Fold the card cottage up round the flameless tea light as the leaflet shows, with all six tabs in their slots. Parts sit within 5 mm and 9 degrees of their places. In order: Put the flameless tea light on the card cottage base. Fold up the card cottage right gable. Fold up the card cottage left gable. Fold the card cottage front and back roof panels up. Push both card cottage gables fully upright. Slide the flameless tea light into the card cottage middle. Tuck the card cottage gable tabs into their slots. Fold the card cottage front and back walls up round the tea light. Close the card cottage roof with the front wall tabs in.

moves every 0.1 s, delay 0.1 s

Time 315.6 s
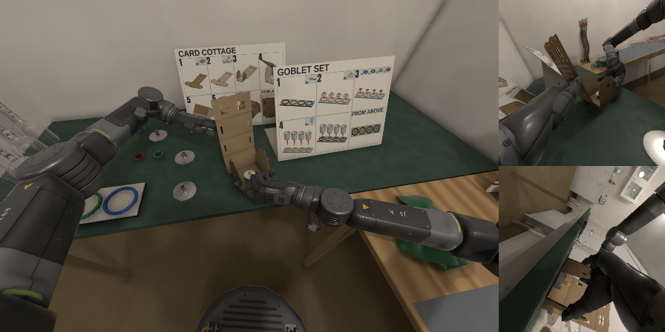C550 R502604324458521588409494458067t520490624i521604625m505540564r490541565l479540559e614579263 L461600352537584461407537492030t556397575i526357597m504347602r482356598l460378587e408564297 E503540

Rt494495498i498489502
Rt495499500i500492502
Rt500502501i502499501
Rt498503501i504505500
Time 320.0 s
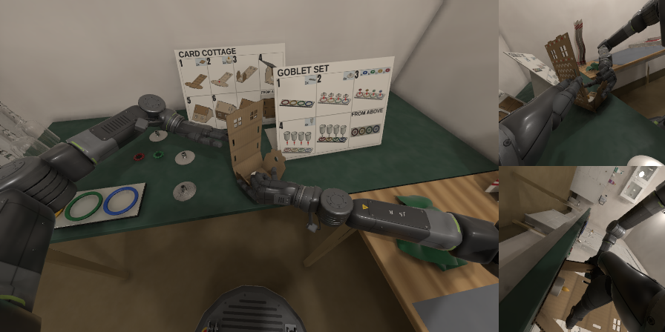C550 R502604324458521588409494458070t510484621i518598626m505540564r490541565l479540559e614579263 L468599338537584461407537492030t556397575i526357597m504347602r482356598l460378587e395566289 E503540

Ri503503499
Ri503504499
Ri503506498
Ri502506498
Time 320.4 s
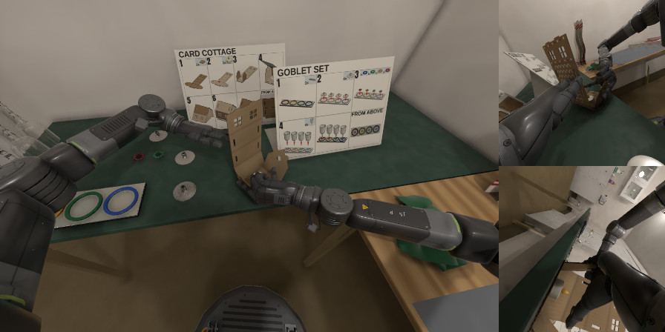C550 R502604324458521588409494458072t510484621i522603625m505540564r490541565l479540559e614579263 L468599338537584461407537492030t556397575i526357597m504347602r482356598l460378587e395566289 E503540

Ri500505498
Ri499504498
Ri499503499
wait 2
Ri499500500
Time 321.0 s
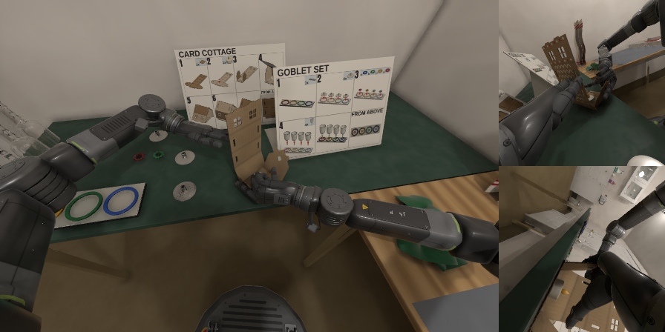C550 R502604324458521588409494458073t510485621i521605625m505540564r490541565l479540559e614579263 L468599338537584461407537492030t556397575i526357597m504347602r482356598l460378587e395566289 E503540

Ri500499500
hold
Ri500498500
Ri500498501
hold
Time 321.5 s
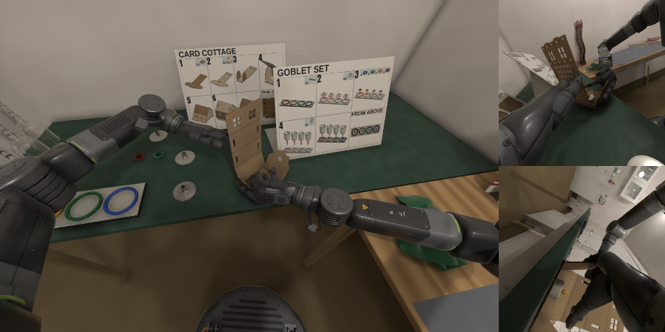C550 R502604324458521588409494458072t510485621i521603625m505540564r490541565l479540559e614579263 L468599338537584461407537492030t556397575i526357597m504347602r482356598l460378587e395566289 E503540

hold
R504499495i500501499 L499500501
R508499490i500506498 L498501503
R513499484m501500501 L497501504
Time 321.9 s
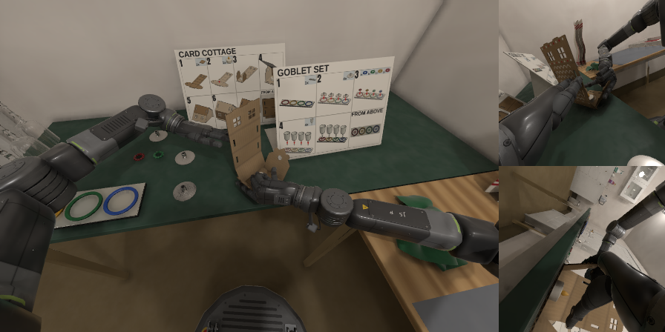C550 R502604324458521588409494458072t510485621i521602625m505540564r490541565l479540559e614579263 L468599339537584461407537492030t556397575i526357597m504347602r482356598l460378587e395566289 E503540

R515499481i499506498 L497500503
R517498478499500499500i500502499 L497500504
R518498477497500497500i500497501 L497501503
R517496478496501496500i500495502m499500499 L496502503
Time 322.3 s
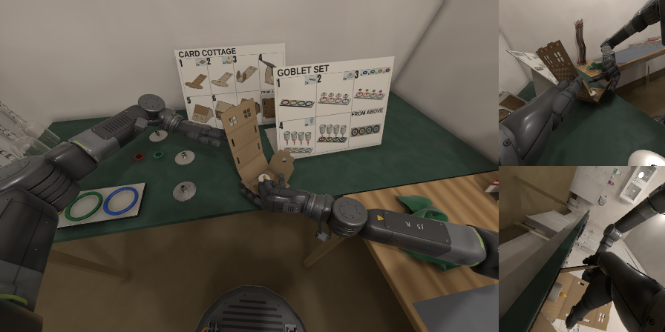C550 R507604317458522588409494459075t510485621i521608623m506540564r490541565l479540559e619579255 L466600340537584461407537492030t556397575i527357597m504347602r482356598l460378587e396566290 E503540

R515496481495501496500i500494502 L496503503
R512496484494501495500 L496503503
R510496488493502495500i500499500 L496502503
R508496492493502494500i500499500 L497501502
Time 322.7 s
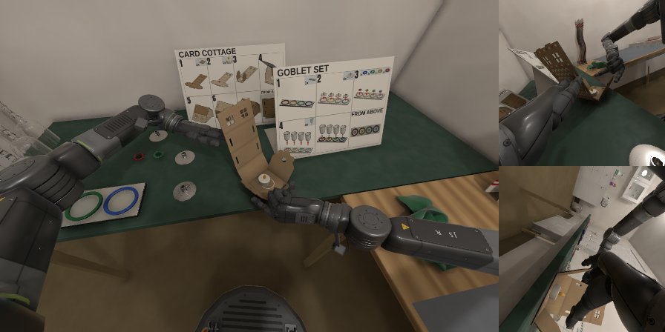C550 R513603309461530587409496460071t510485621i521601626m505540564r490541565l479540559e625569252 L465602342537584461407537492030t556397575i527357597m504347602r482356598l460378587e398567291 E503540

R507497493494502495500i500500499 L498500501
R505498496495501496500i500499500 L498500501
R503499497496501498500i500501500
Ri500500501
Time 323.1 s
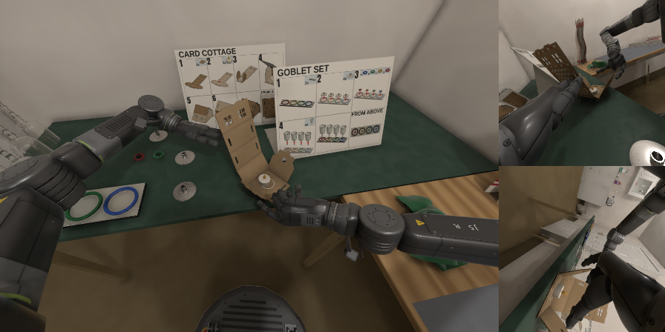C550 R517603307465539585407499462071t510485621i521600625m505540564r490541565l479540559e626559253 L464602343537584461407537492030t556397575i527357597m504347602r482356598l460378587e398567291 E503540

hold
R500499500500500499500i500499500
Ri500501499
Ri500504498
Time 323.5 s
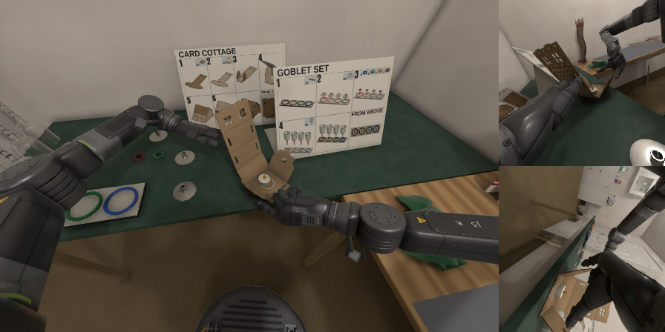C550 R517603307466541584407499463071t510484621i521600626m505540564r490541565l479540559e625557254 L464602343537584461407537492030t556397575i527357597m504347602r482356598l460378587e398567291 E503540

Ri500506498
R499499499t505503502i495507497m501502509r500499501l500499501
hold
Ri496505498
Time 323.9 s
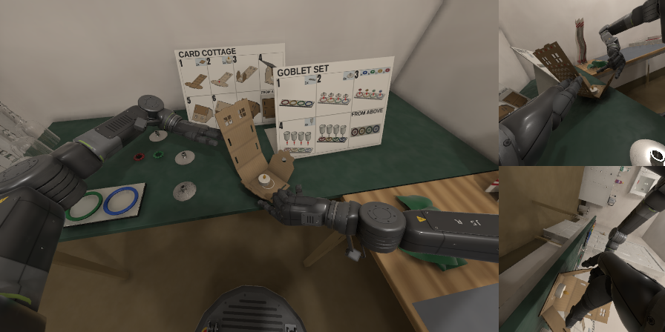C550 R517603307466542584407500463070t514487622i517601625m506541570r490540566l478539559e625556254 L464602343537584461407537492030t556397575i527357597m504347602r482356598l460378587e398567291 E503540

Rm500502504
hold
hold
hold
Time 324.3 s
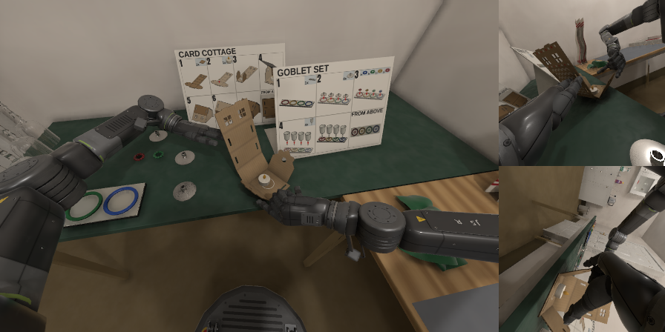C550 R517603307466542584407500463071t515487623i516604624m506543574r490540566l478539560e625556254 L464602343537584461407537492030t556397575i527357597m504347602r482356598l460378587e398567291 E503540

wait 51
R503498499t499506502i499498501
R505496500t499511502i499492501
R509494501499500500500t500515501i500488501
R510494502i500488500
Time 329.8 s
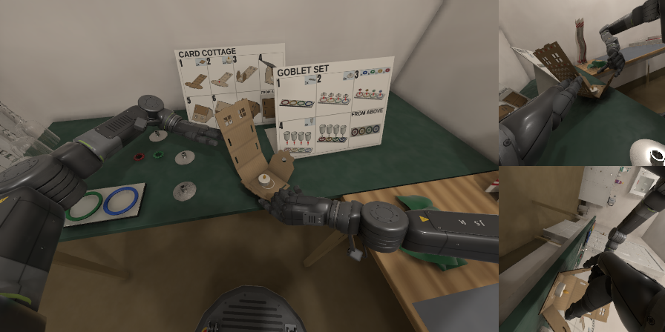C550 R518602307466542584407500463060t514496625i515598626m506543574r490540566l478539560e626556253 L464602343537584461407537492030t556397575i527357597m504347602r482356598l460378587e398567291 E503540

R511496504499501499500t500508499i500489499
R510498505499501499500t500510500i500489500
R510498507499501500500t500514500i500488500
R509498509498501500500t500512500i500487500
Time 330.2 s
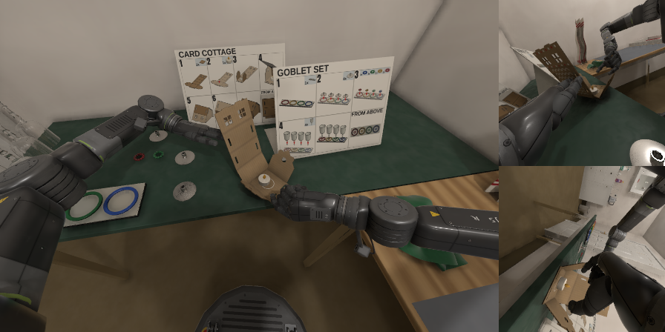C550 R522601309467543584407500463039t515509624i515583625m506543574r490540566l478539560e627552251 L464602343537584461407537492030t556397575i527357597m504347602r482356598l460378587e398567291 E503540

R507499510t500510500i500490500
R506501511499501499500t500507500i500495500
R505504509t500499500i500498500
R504505507499500499500t500503499i500493499m500500497r500501498l501501498
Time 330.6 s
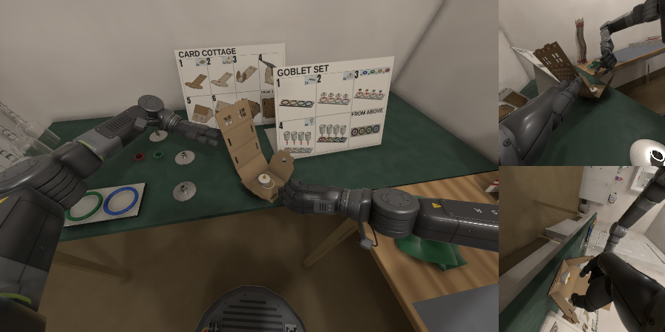C550 R525602313468545583407499465022t515521624i515572625m506543574r490540566l478539560e627550250 L464602343537584461407537492030t556397575i527357597m504347602r482356598l460378587e398567291 E503540

R502505505t500502500i500499500m500501500r500501500l501500500
R501504504t500504500i500497500m500501500
R500504503t500501500i500502500m500500502r500500501l500500501
R498504502
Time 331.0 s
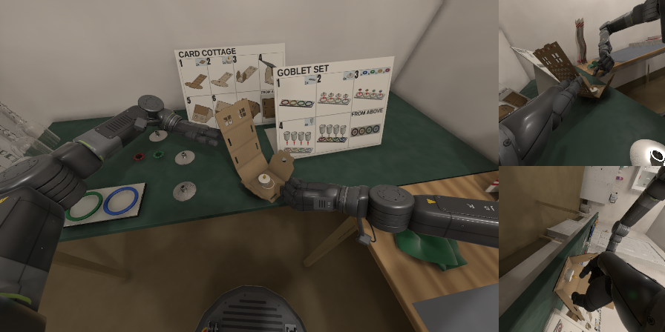C550 R526604316468546583407500464018t515523624i515569625m506544574r490541566l479539560e627551252 L464602343537584461407537492030t556397575i527357597m504347602r482356598l460378587e398567291 E503540

R497505502499500500500
R496506503
R495507504
R494507504
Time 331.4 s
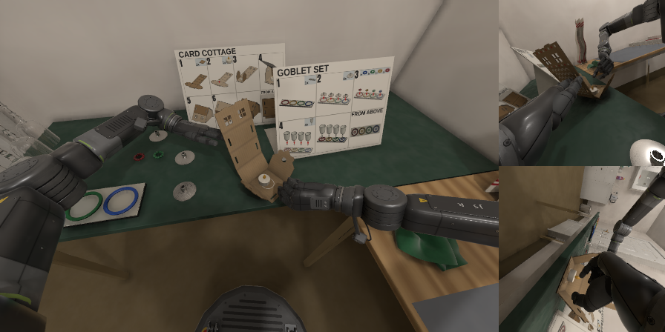C550 R525607317468547582407499464019t515523624i515570625m506543574r490541566l479539560e626553254 L464602343537584461407537492030t556397575i527357597m504347602r482356598l460378587e398567291 E503540

R494507504
R494506503499500499500
R494505504
R494504505
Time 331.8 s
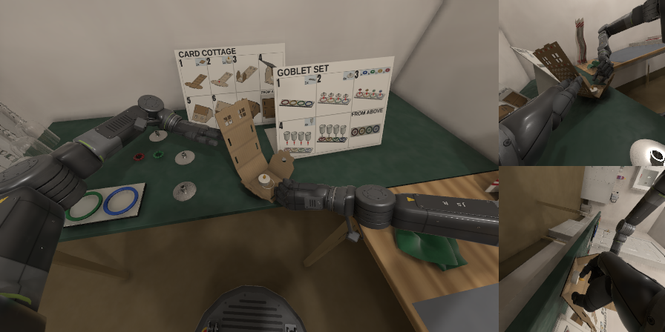C550 R523609318468548582407500464019t515523624i515570625m506543574r490541566l479539560e624555256 L464602343537584461407537492030t556397575i527357597m504347602r482356598l460378587e398567291 E503540

R495505505
R496503504
R497502503
R497501502
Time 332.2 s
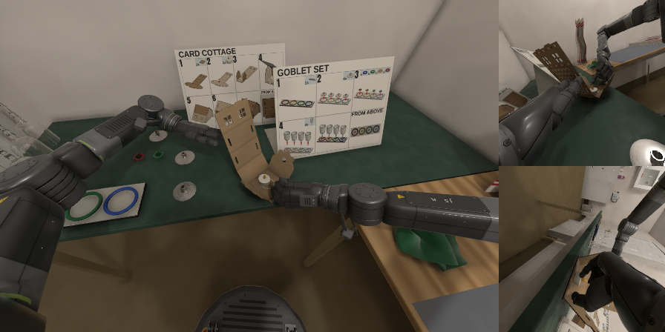C550 R521611321468548582407500464019t515523624i515570625m506543574r490541566l479539560e622557260 L464602343537584461407537492030t556397575i527357597m504347602r482356598l460378587e398567291 E503540

hold
hold
hold
R500502499 L500499498
R500504499 L501500498
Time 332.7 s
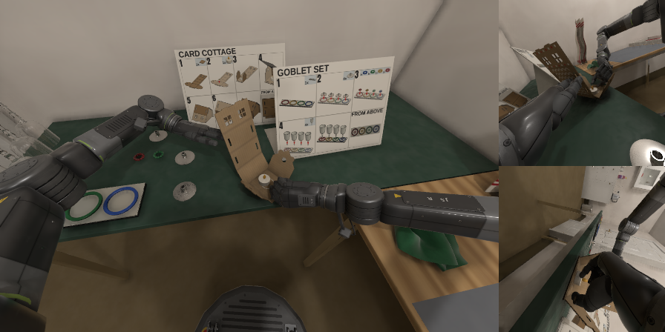C550 R520612321469548582407500464019t515523624i515570625m506543574r490541566l479539560e622557260 L464602343537584461407537492030t556397575i527357597m504347602r482356598l460378587e398567291 E503540

R500505499 L501500498
R500504499
R499505499
R499505498
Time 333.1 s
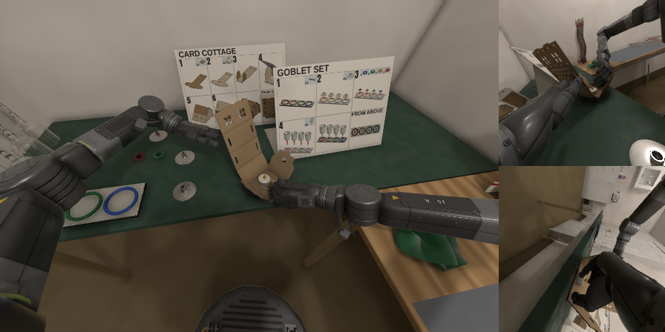C550 R520614321469548582407500464019t515523624i515570625m506543574r490541566l479539560e622559260 L464603343537584461407537492030t556397575i527357597m504347602r482356598l460378587e398567291 E503540

R497503498500503500500 L499499501
R495503498500505500500t501503500i500499500 L499499504
R492503497500507500500t502506500i501497500m500500497r500500497l500500498e495509507 L500499506
R490503496500509500500i501497500 L501500507
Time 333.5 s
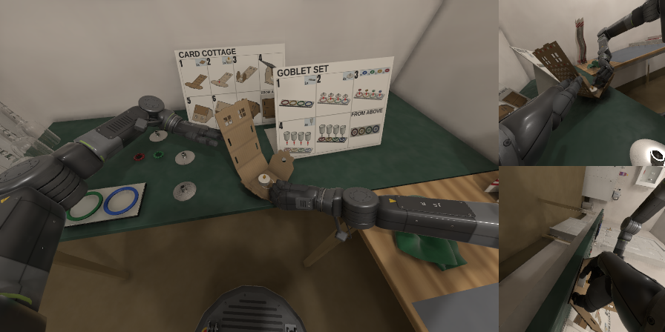C550 R519615321471547583406500467018t514523624i515568624m506543574r490541566l479539560e621561261 L464603344537584461407537492030t556397575i527357597m504347602r482356598l460378587e399567292 E503540

R489502496499510500500t502505499m500500497r500500497l501500497 L501500507
R489502497499510500500t501502500i500502501m500500497r500500497 L501499507
R490502496499508500500t501500500i500504501l500501498 L500500506
R491502496499507499500t501498500i500505501r500500499 L500500505
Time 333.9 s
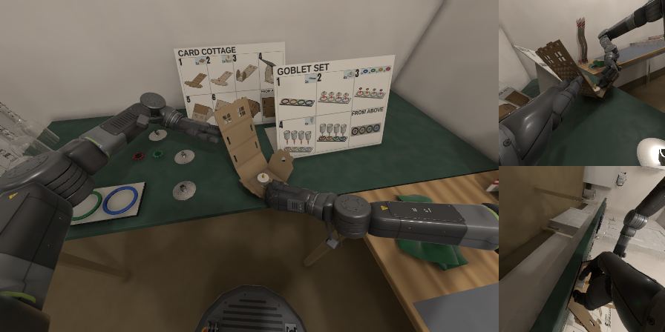C550 R516614320481547586402499479011t514527624i515563624m506543570r490541562l479539557e619564263 L464602346537584461407537492030t556397575i527357597m504347602r482356598l460378587e402567293 E503540

R494502496i500505501m500500501r500500501l500500501
R497502497499502500500t501498500i500505501
R499502498m500500502r500500502
Ri500503501m500500502l500500501
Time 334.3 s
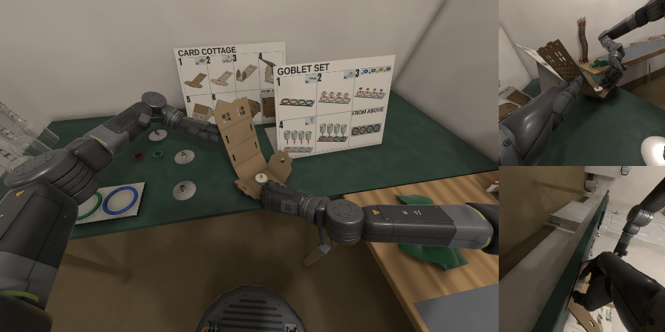C551 R514614319486547587401499485014t514526624i515566624m506543570r490541562l479539557e616566266 L464602348537584461407537492030t556397575i527357597m504347602r482356598l460378587e404567294 E503540

Rr500500502l500500501
R500502499500500501500l500500501 L499500499
R500503499499499504500m500501501 L499500498
R500503500499500505500i500503501 L500500498
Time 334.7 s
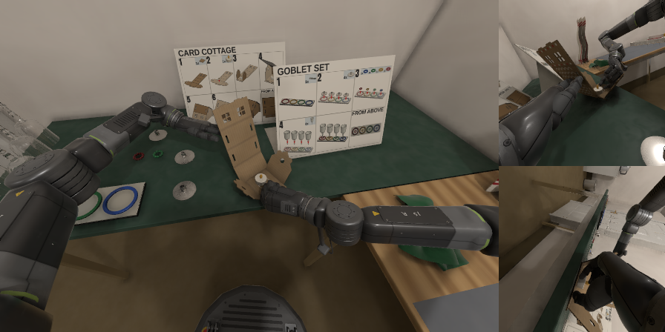C550 R514614319485547587401497485015t513525624i515567625m507543572r490540564l479539558e617568265 L464603348537584461407537492030t556397575i527357597m504347602r482356598l460378587e404567294 E503540

R498503500499502504500t502499501m500500501 L501499499
R495503499499505501500l500500501 L501499502
R493502499499507500500 L501499503
R491502499499508500500 L501499504
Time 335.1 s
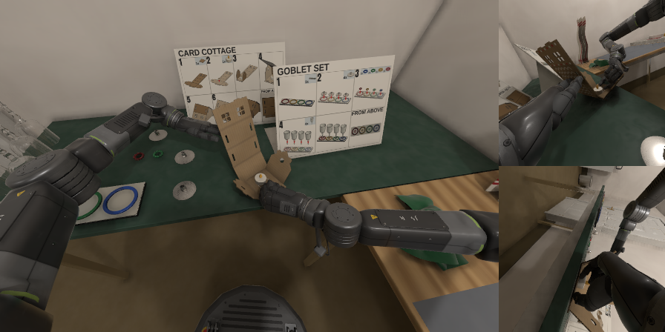C550 R512614319488547588401494490017t511524624i515568625m507543573r490541564l478539559e615571266 L464603348537584461407537492030t556397575i527357597m504347602r482356598l460378587e405567295 E503540

R491503499499509500500 L501499504
R490503498499510500500 L501499504
R490503497499510500500 L501499505
R491503497499509500500m500500501 L501499505
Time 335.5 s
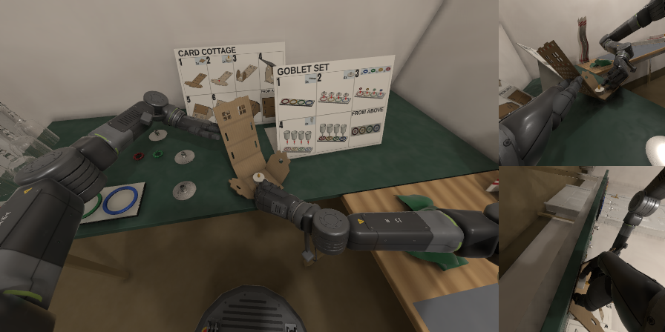C550 R510614319499547588400493503018t511523624i515568625m507543573r490541565l478539559e610576270 L465603350537584461407537492030t556397575i527357597m504347602r482356598l460378587e408567296 E503540

R493502497499507500500r500500501 L501499504
R495502497499505500500 L500499502
hold
hold
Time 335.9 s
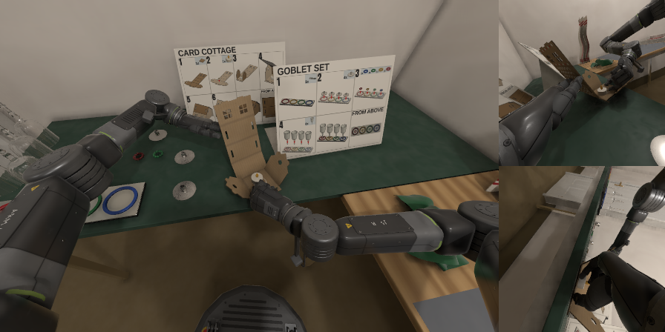C550 R508614318506547588401493510018t511523624i515568625m507543573r490540565l478539559e606579272 L465603351537584461407537492030t556397575i527357597m504347602r482356598l460378587e410566297 E503540

hold
R502497499499497498500 L501499499
R504492499498494496500
R505491499498490496500 L502498499
R504494499498487497500t501499500i500501500m500501501l501500501 L502498499
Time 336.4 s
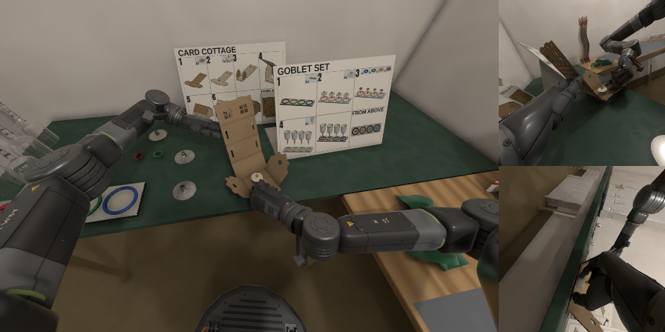C551 R509613318503548588400497505018t514524625i515569626m507543573r490540565l478539559e608574272 L465603351537584461407537492030t556397575i527357597m504347602r482356598l460378587e410566297 E503540

R503498499498485498500e514475494 L502499500
R502498499498485499500 L502500500
R502499499498485499500 L502500500
R502499500498484499500 L502500500
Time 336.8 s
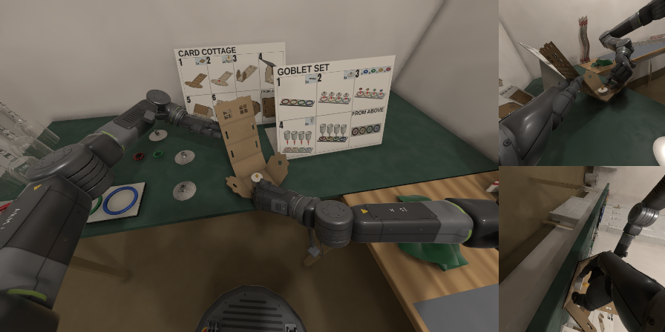C550 R509612318487551585401499486019t515523625i515570626m507544574r490541566l479539560e613566270 L466603352537584461407537492030t556397575i527357597m504347602r482356598l460378587e411566298 E503540

R502499500498485499500
R501499500498487499500 L501499500
R501499500498491500500 L501500500
R500498499499493500500 L502500500
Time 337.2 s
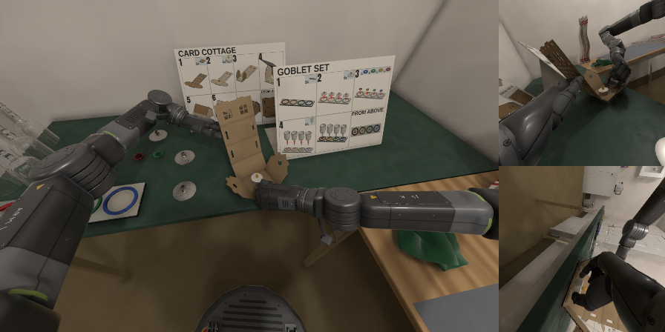C550 R509612318472553580406500467020t515523625i515570626m507544574r490541566l479539560e615558270 L467603352537584461407537492030t556397575i527357597m504347602r482356598l460378587e412566298 E503540

R498499499499496500500 L502500500
R495498499
R492499498500498500500 L501499499
R490499498
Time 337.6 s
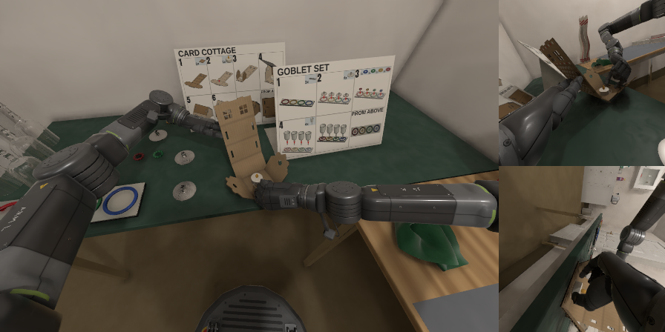C550 R508612318468554578407499462020t515523625i515570626m507544574r490541566l479539560e614556270 L467604353537584461407537492030t556397575i527357597m504347602r482356598l460378587e413567298 E503540

R489499498500498500500
R489500498500498500500
R490500498500498500500
R491500497500498500500
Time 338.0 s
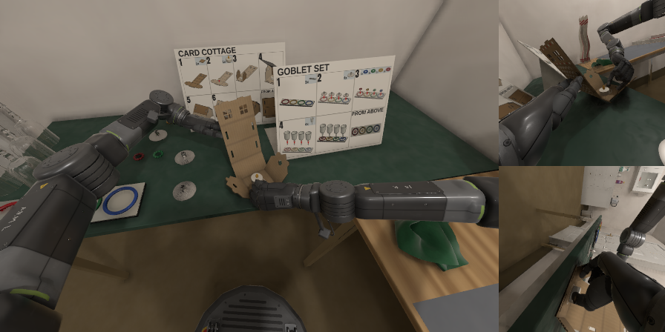C550 R503612318466553577408499460020t515523625i515570626m507544574r490541566l479539560e611557274 L467604353537584461407537492030t556397575i527357597m504347602r482356598l460378587e413567298 E503540

R493499498
R495499499
R497499499
hold
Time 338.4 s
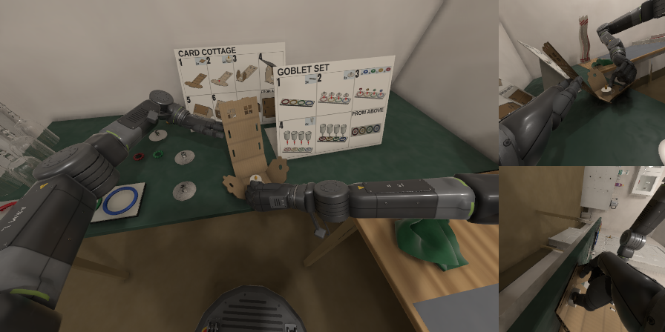C550 R501612317465554577409499458020t515523625i515570626m507544574r490541566l479539560e610557275 L467604353537584461407537492030t556397575i527357597m504347602r482356598l460378587e413567298 E503540

hold
R501499498t501499500i500502500
R503499498499499499500t501493500i500508500
R506499498498499499500t500493500
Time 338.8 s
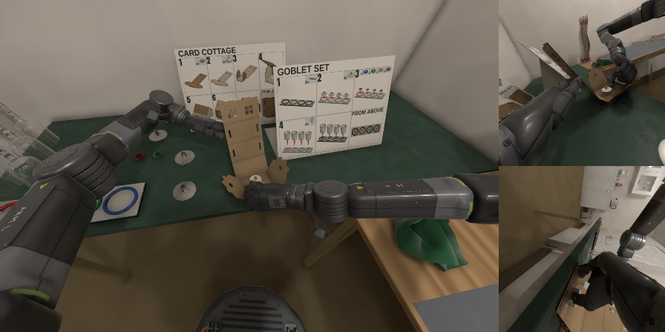C550 R501612317465554577409499458021t515522625i515571626m507544574r490541566l479539560e610557275 L467604353537584461407537492030t556397575i527357597m504347602r482356598l460378587e413567298 E503540

R507498499498500499500
R507499500498501499500
R506498500498500499500
R505499501498500499500
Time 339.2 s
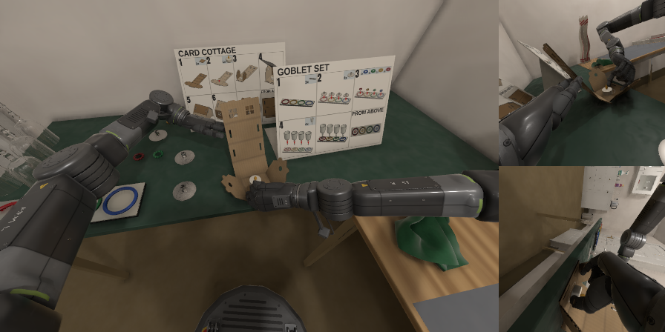C550 R503612317465556575409499458030t515516625i515578626m507544574r490541566l479539560e611554275 L467604353537584461407537492030t556397575i527357597m504347602r482356598l460378587e413567298 E503540

R503499501
R501499503
R499499505
R497499508
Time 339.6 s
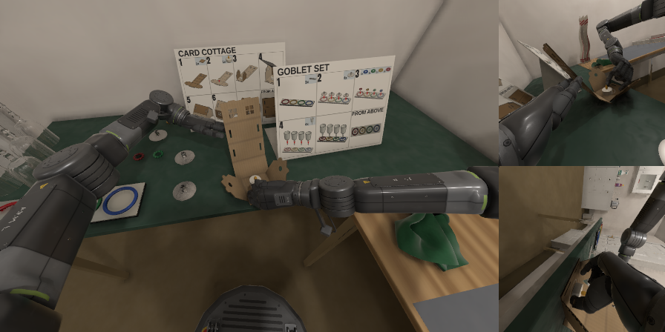C550 R504612318466558574409499458030t515516625i515578626m507544574r490541566l479539560e610551275 L467604353537584461407537492030t556397575i527357597m504347602r482356598l460378587e413567298 E503540

R496499509
R496499510
R496499510
R496499510
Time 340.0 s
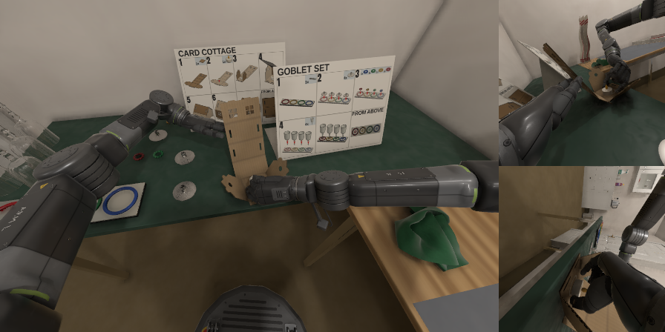C550 R503612322466558574409499458030t515516625i515578626m507544574r490541566l479539560e609550277 L467604353537584461407537492030t556397575i527357597m504347602r482356598l460378587e413567298 E503540

R497499509
R498499507
R499500504
hold
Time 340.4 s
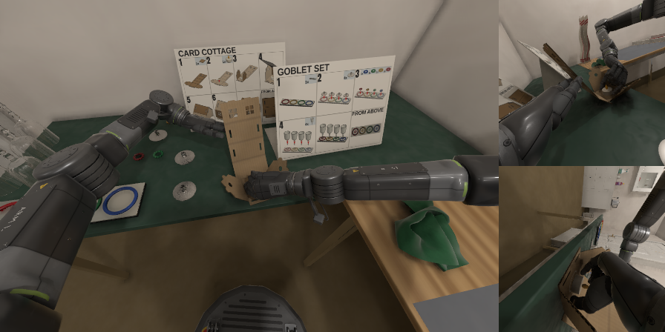C550 R502613325466558574409499458030t515516625i515578626m507544574r490541566l479539560e606550279 L467604353537584461407537492030t556397575i527357597m504347602r482356598l460378587e413567298 E503540

hold
R500499499
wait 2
Rt500507500i500494500
hold
R500500500t500507500i500494500
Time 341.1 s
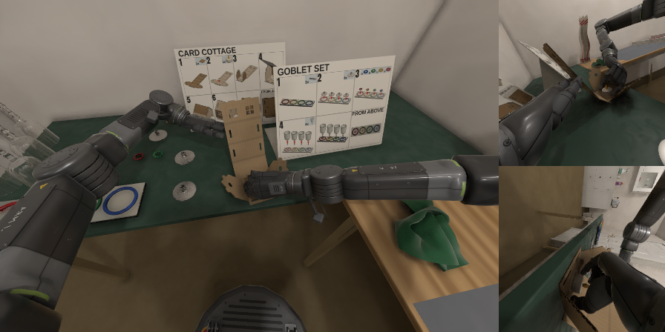C550 R502613326466558574409499458026t515519625i515575626m507544574r490541566l479539560e606550279 L467604353537584461407537492030t556397575i527357597m504347602r482356598l460378587e413567298 E503540

Rt500502500i500498500
Rt501506499i501493499m500500498r500500499l500500498
Rm500500497r500500497
Rt501506499i501493499m500500497l500500497
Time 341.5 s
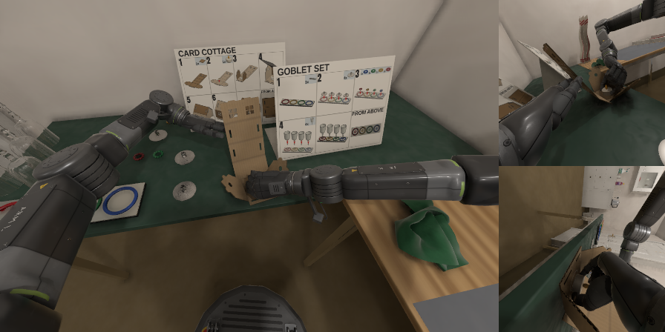C550 R502613326466558574409499458020t515523625i515571626m507544573r491541564l479539558e606550279 L467604353537584461407537492030t556397575i527357597m504347602r482356598l460378587e413567298 E503540

Rm500500497r500500497
Rt500506499m500500497r499500497l500500498
Rm500500497l500500498
Rm500500497r500501498l500501498
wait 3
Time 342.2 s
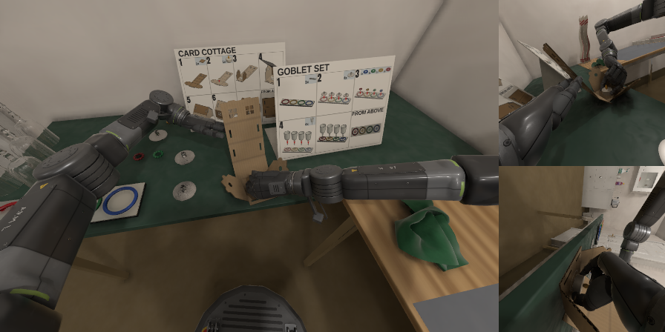C550 R502613326466558574409499458020t515523625i515571626m507544567r490541560l479540554e606550279 L467604353537584461407537492030t556397575i527357597m504347602r482356598l460378587e413567298 E503540

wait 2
R500498499
R500497499
R501496497
R502497496
R503498494
R504499494
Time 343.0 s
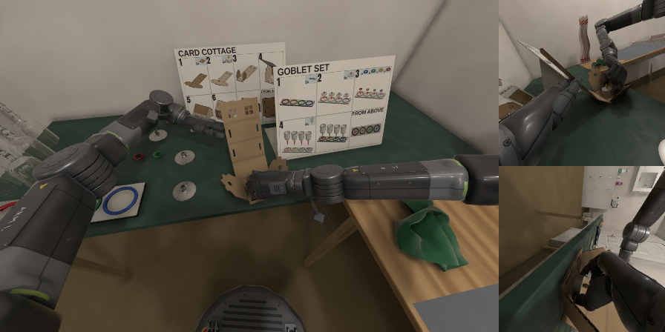C550 R502612325466558574409499458020t515523625i515571626m507544567r490541560l479540554e607549278 L467604353537584461407537492030t556397575i527357597m504347602r482356598l460378587e413567298 E503540

R503499494
R503499495
R501499496t502506499i500494499m500500499r499501499l500500499
hold
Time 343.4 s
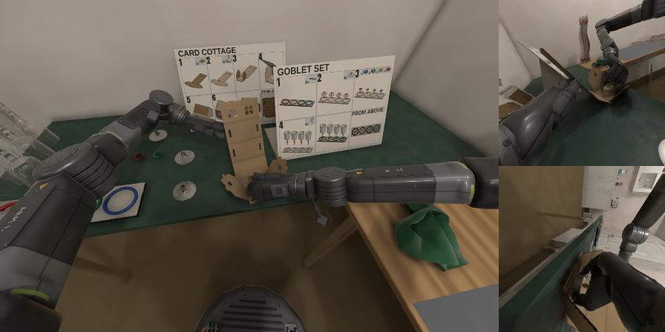C550 R503612323466558574409499458020t515523625i515571626m507544567r490541560l479540554e608550277 L467604353537584461407537492030t556397575i527357597m504347602r482356598l460378587e413567298 E503540

hold
hold
R500499499
R501500498
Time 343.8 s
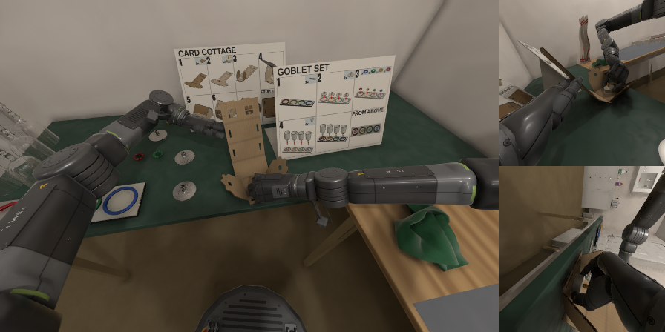C550 R503612323466558574409499458020t516523625i515571625m507544566r490542559l478541554e608550277 L467604353537584461407537492030t556397575i527357597m504347602r482356598l460378587e413567298 E503540

R501501498
R501501498t499506499
R500501498
R500501498
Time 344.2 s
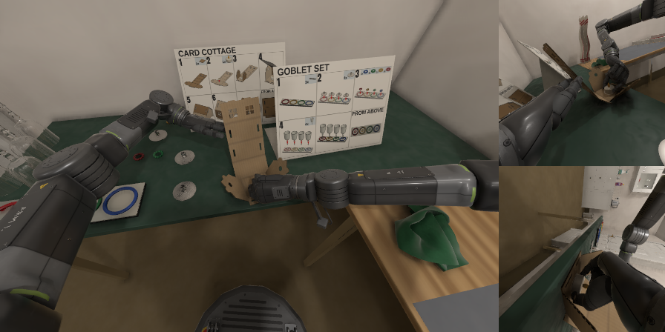C550 R504613323466558574409499458020t515523625i515571625m507544566r490542559l478541554e608550277 L467604353537584461407537492030t556397575i527357597m504347602r482356598l460378587e413567298 E503540

R500501498
hold
hold
Rt501503499i501497499
Rt501500500i501500500
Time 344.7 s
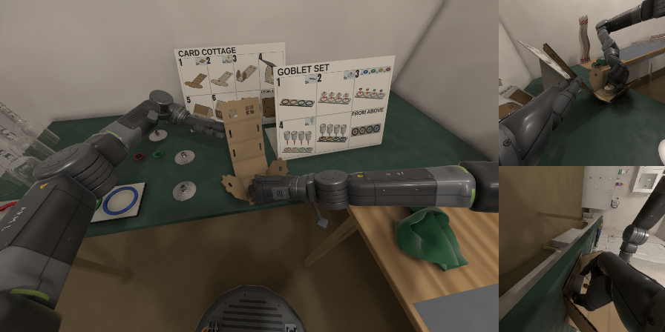C550 R504613322466558574409499458020t514523625i515571625m507544566r490542559l478541554e609551277 L467604353537584461407537492030t556397575i527357597m504347602r482356598l460378587e413567298 E503540

Rt500499500i500501500
Rt500498500i500502500
Rt500498500i499502500
Rt501497500i500503500
Rt501495500i500504500m500500503r500500502l500500502
Rt501496500m500499505r500500503l501498503
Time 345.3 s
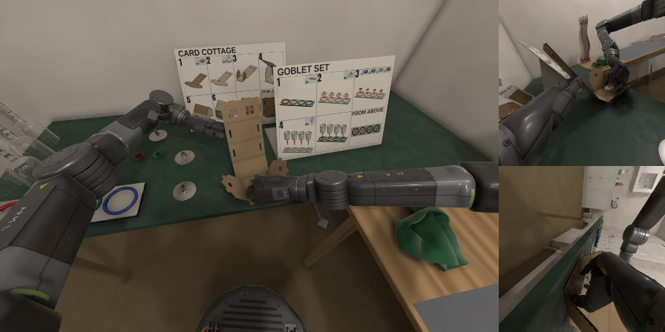C550 R504614322466558574409499458026t514519624i515576625m507544567r490542559l478540554e609551277 L467604353537584461407537492030t556397575i527357597m504347602r482356598l460378587e413567298 E503540

Ri500501500m499500506r500501503
Rm499500505r500500502l501499503
Rr500500502
Rm500500502
